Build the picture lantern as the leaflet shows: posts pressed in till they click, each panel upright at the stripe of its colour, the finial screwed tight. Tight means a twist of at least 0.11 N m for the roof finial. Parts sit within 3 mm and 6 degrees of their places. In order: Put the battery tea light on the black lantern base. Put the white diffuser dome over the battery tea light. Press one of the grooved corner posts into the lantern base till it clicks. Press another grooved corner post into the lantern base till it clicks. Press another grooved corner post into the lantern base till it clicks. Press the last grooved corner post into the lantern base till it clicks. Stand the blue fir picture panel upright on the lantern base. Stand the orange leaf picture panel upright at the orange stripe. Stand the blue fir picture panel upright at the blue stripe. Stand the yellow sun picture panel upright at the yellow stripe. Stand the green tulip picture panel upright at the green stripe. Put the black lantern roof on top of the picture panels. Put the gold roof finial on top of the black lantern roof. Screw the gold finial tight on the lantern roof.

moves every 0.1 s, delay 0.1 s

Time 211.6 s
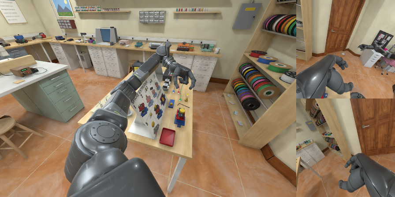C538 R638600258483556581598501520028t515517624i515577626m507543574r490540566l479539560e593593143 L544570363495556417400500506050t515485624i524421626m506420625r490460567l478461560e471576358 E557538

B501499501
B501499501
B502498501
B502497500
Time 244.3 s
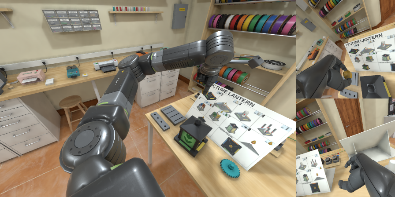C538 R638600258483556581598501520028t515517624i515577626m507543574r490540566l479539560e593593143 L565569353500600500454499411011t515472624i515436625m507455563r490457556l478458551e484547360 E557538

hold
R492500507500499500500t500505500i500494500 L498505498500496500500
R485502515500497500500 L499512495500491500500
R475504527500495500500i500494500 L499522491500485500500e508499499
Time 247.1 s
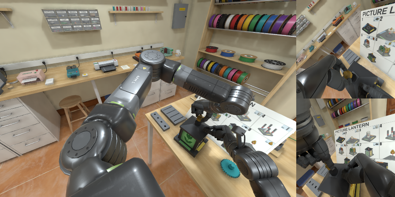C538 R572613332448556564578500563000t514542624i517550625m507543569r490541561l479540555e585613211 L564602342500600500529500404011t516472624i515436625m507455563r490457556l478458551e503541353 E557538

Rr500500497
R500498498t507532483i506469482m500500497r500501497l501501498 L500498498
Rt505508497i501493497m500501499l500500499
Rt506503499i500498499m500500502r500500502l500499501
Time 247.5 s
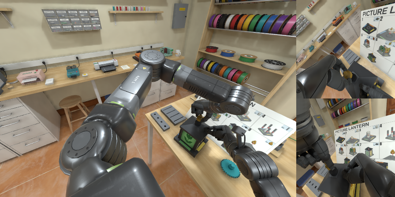C538 R572613332448556564578500563000t510544623i518548625m507544565r490542558l479541553e585613211 L564602342500600500529500404011t516472624i515436625m507455563r490457556l478458551e503540353 E557538

Rt507512496i502489495m500500504r500499503l500499503
Rt508535482i507467480m500500501r499500501l500500501 Lt500489497
R499500498m500501498r499501498l500501498
R499502498t508532483m500500497
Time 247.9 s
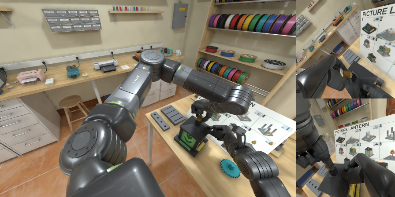C538 R572613332448556564578500563000t509553620i519537619m507545567r490542559l478541554e585613211 L564602342500600500529500404011t515472624i515436625m507455563r490457556l478458551e503540353 E557538

R499504498t510522487i504482488m500500497r500501497
R500504499t510521488i504484489m500500497l500501498
R500504499t510520489
R500504499t507491505i498511505m500498499r500500501l501500501
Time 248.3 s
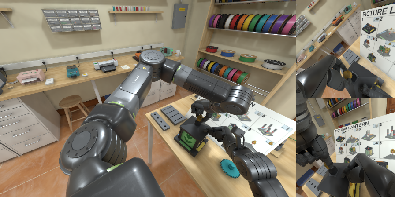C538 R572615332448556564578500563000t509555618i519536619m506546565r490543556l478542551e585613210 L564602342500600500529500404011t515472624i515436625m507455563r490457556l478458551e503540353 E557538

R499505498i498512505m500498503r500499504l501498504
R499506498t506489505i498512505m500498505r500498506l501498505
Rt510523487i505478485m500499503r500499503l500499503
Rm500500499r500500499l500501499
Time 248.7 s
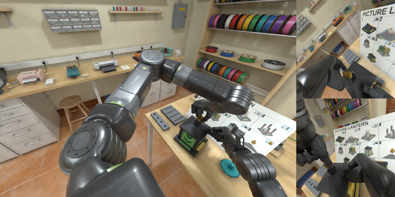C538 R572615332448556565578499563000t509553620i519539621m506544568r490541561l479540556e584614210 L564602342500600501529500404011t515472624i515436625m507455563r490457556l478458551e503541353 E557538

R498506500t506489505i498511505l500501498
Rt509520489i503484489
Ri504482488m500499498r500501498l500500498
Rt509522488i504481487m500500498r500501498l500501498
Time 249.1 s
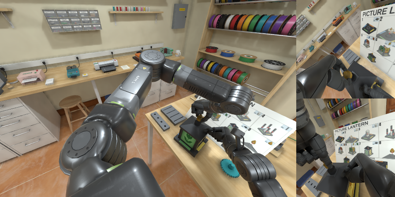C538 R572616332448556565578499563000t509555619i520536619m506545566r490542559l478541553e584614210 L564602342500600501529500404011t515472624i515436625m507455563r490457556l478458551e503541353 E557538

R499505500t509520489m500500498r500501498 L499499499501500501500
Rm500500498r500501498l500501499 L499500499502500501500e504493497
Ri503485489 L499501499e503491497
Rl501500499 L500503499e502490497
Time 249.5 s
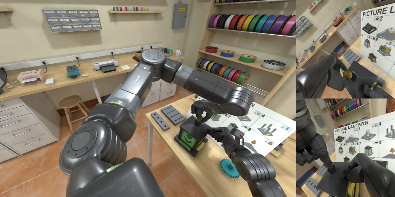C538 R572616332448556565578499563000t509556618i520534618m506547566r490543557l478542552e584614210 L564603342499600502529502404011t515472624i515436625m507455563r490457556l478458551e505539352 E557538

Ri503485490 L500504500e503494497
R499505500 L500505500e502495498
L500505500e502495498
Rt506491505i498510505m500498500r500499502l500499502 L500505499e502495498
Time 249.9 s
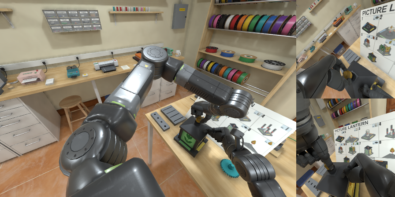C538 R572616332448556565578499563000t509556618i519536619m506547565r490543556l478542551e584614210 L564605342499600502529502404011t515472624i515436625m507455563r490457556l478458551e505537352 E557538

Rt506492505m500497502r500498504l500498504 L500505499
Rt506492505m500497504r500498505l501498504 L500504500
R497506500t506488505i498510503m500498505r500499505l501499504
Rm500499505r500499504l501499504 L499499499
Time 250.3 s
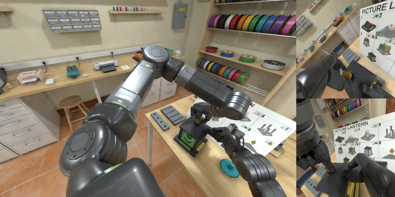C538 R573616332448556565578499563000t509554620i518541622m506544568r490541562l479540556e584614210 L564606342500600502529502404011t514472624i515436625m507455563r490457556l478458551e506536351 E557538

Rt510522488i505477485m500499503r500500501l500500501
Ri505478486m500500498r500500497l500500498
Ri504481488r500500497
Rt509520489m500500497r500500497l501501498
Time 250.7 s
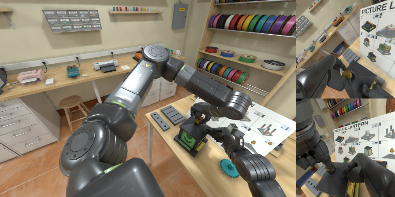C538 R572616332448556565578499563000t509555619i520535619m506545568r490540561l479539555e584614210 L564606342500600502529502404011t515472624i515436626m507455563r490457556l478458551e506536351 E557538

Rt506487506i497515507m500499499r500501499l500501499 L500499500
Rm500498502r500500502l500500502
Rm500498504r500500504l500499503
Rt510522487i505477485m500499500r499500500l500500501 Lt503489497
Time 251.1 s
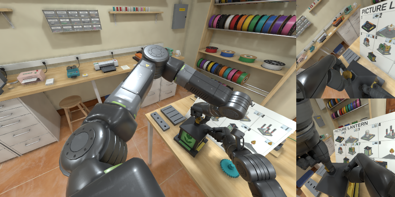C538 R573616332448556565578499563000t509553620i519541621m506544570r490541562l479539556e584614210 L564606342499600502529502404011t514472624i515436626m507455563r490457556l478458551e505536351 E557538

R496506500t510522487m500500497r500500497l501501498 L500499500499507500500
R497505500i504481487r500500497 L500500501498519500500
Rt506492505i498511505m500500497r500501497l500501498 L500500501498534500500
R499504501t506496503i499506503m500499499r500501499l500500499 L500500501499547500500e459499513
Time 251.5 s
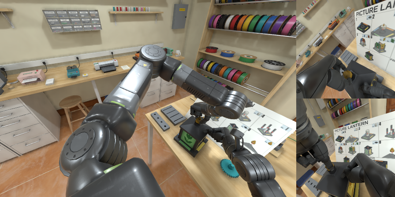C538 R572616332448556565578499563000t509555618i519537620m506546568r490541560l479541554e584614210 L564606342499600500506500400011t516472624i515436625m507455563r490457556l478458551e500536354 E557538

R498505500t509519490i504482488 L500500500499556500500
Ri505479486m500499498r500501499l500500499 L499500499499559499500t500489497e442506512
Rt506488505i498513505r499501498l500501498 L499500499499559499500
Rt506491505i498511505m501498500r500500501l500500501 L499500499500558500500
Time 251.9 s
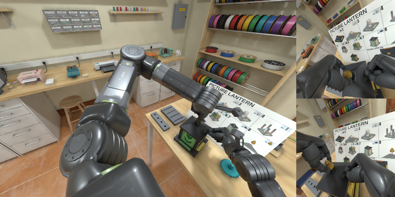C538 R572616332448556565578499563000t509556618i519537620m506546567r490542558l478541553e585614210 L564606342500600500435500424011t516472624i515436625m507455563r490457556l478458551e480538358 E557538

Rt509519490i504482488m501498501r500499503l501499503 L500500499500554500500e457511502
Ri505479486m500499499r500500501l501500501 L499500499500548500500
Rt506489506i498512505 L499500499499542500500
Rt506489506i498513506m500498502r500500501l500500501 L499500499499540500500
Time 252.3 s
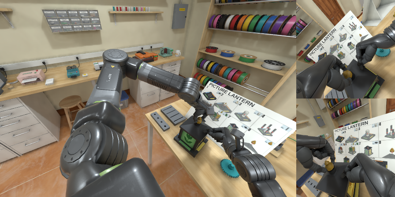C538 R572616332448556565578499563000t509555618i519537620m506546568r490542559l479541554e585614210 L564606342499600501402500481011t516471624i515435626m507455563r490457556l478458551e467542359 E557538

Rt506487506i498513505m500498503r500499504l500499503 L499500499499539500500
R497506500i498509503m500498504r500499505l500499504 L500500499499539500500e502513502
Rm500499504r500499504l500499503 L499500499499540500500e506523504
Rt510522487i505477485m500500499r500500498l500500499 L499500499500543500500e514528504
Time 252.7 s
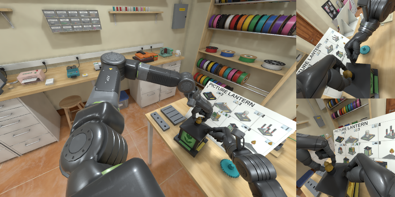C538 R573616332449556565578499563000t509553620i518541622m506544570r490541564l479540558e585614210 L564606342500600500406500533011t516471624i515435626m507455563r490457556l478458551e466547360 E557538

Rm500500497l501500498 L499500500500547500500t499490498
R497505500t510521488i504481487m500500497 L499500499500552501500
Rt506488506i498514506m500499499r500501498l500501498 L499499500500556501500
Rt506490505i498511505m500498501r499500500l500500499 L500500500500552501500
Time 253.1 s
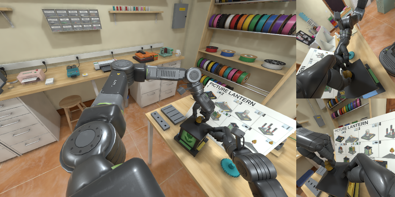C538 R572615332448556565578499563000t509556618i519537620m506546568r490541561l479540556e585614210 L564605342500600500447500585010t515470624i515434626m507455563r490457556l478458551e478552360 E557538

R498505500t510519490i504482488m500498502r500500501 L499500499500543500500t501492498i502512497
Ri505478486m500499498r500500498l500500499 L499499499500528500500t500496499i501506499
Ri504481487m500500497l500501498 L498499499500516500500t499500500i500499500
Rt506489506i497514506m500499500r500500499l501500500 L499500500501506501500t500501500
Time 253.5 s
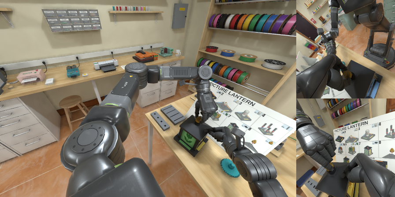C538 R572615332448556565578499563000t509556618i520535619m506546568r490541560l478540554e584614210 L564605342501600499487501599012t515472624i515434626m507455563r490457556l478458551e489554359 E557538

Rt506490505i497513505m500498503r500500503l501499502 Lt500501500i500498500
Rt506487506i498513505m500498504r500499504l500499504 Lt500502500i500498500
Rm500498504r500499504 L499499500500500500500t500504500i500496500
Rt510521488i505478486m501499499r500501499l500501499 Lt500506500i500495500m500501505r500502504l500501503
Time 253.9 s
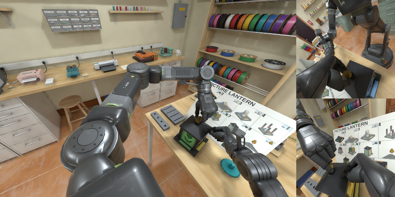C538 R573615332449556565578499563000t509554619i519541621m506544570r490540563l478539557e584614210 L564606342500600500489500599016t514474624i515431626m507455563r490457556l478458551e489554359 E557538

Rm501500497r500500497 Lm500502507r500501503
Ri504481487r500500497 L500499499i500499499m500502507r500502507l501502506
Rt506490505i498512505m500499499r500500499 L500499499500496500500m500500506r500500504l501501503
Rt506492505i498510505m500498501r500500501l500500501 L501500499500483500500m500499505r500500504
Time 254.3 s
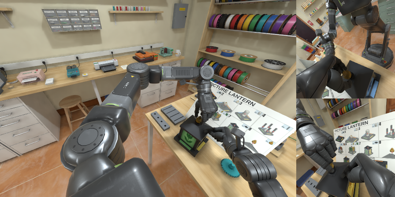C538 R572615332448556565578499563000t509556618i519536620m506546568r490541561l479540555e585614210 L564605342500600500488500599020t514478624i515428625m507458571r490459562l479461556e490554359 E557538

Rt507494504i499506503 L500500500500468500500m500500502r500500502l500500502
R497506500t510520489i505479486m500499498r500501499l500500499 L499499499500454500500m500499502r500500502e458497505
R496506500t506488505i498511504m500499500r500501499l501500499 L498498499500447499500r500500502
R497505500t506488506i498513505m500499502r500500502l501499501e497502501 L499498499500447499500l500500502e458491500
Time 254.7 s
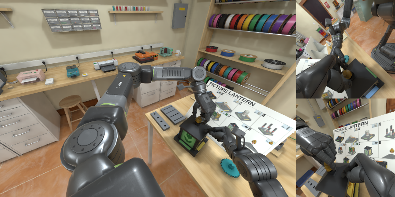C538 R572615332448556565578499563000t509555618i519537620m506545568r490541561l478540555e585614210 L564606342499600500439499579021t514479624i515428625m507456574r490459565l478461558e476553360 E557538

Rt506493504i498508503m500498503l501499502e499501501 L500499499500450499500r500501501
Rt510521489i505478485m500499501r500500501 L500499498500454499500
Rt510521488m500500498r500500497l500501498 L500499498500457499500e482489497
Ri504482488m500500497l500500498 L499499499500458500500l501500500
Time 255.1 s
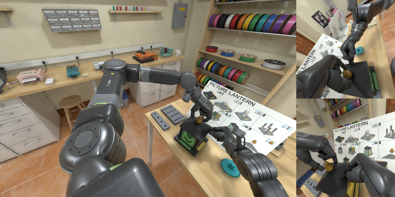C538 R572615332448556565578499563000t509556618i520534618m506545569r490541562l479540556e585614210 L564605342500600500404500526021t514479624i515428625m507456574r490460566l478461559e465549360 E557538

Ri503486490m500500497l500500498 L500499499500459500500
Rt509518490m500500497r499500497l500501498 L501499499500458500500
Rt506491505i498511505m500498499r499501499l500501499 L502499500500457500500e515492501
R499505501t509517491i503486490 L502499500500453500500
